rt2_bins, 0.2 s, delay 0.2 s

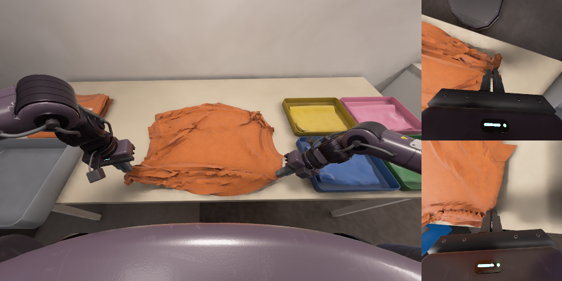R 358 -284 45, 0 47 -88, -25 -85 -45, 2. L 333 264 161, 1 0 -100, -22 98 0, 5. Base. Head 0 55. Camera 125 -15 615, 57 1 -82, 0 -100 -1

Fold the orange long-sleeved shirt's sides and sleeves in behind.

0 128 128 128 128 128 128 255 125 109 144 128 129 144 255 128 128 128 128 128
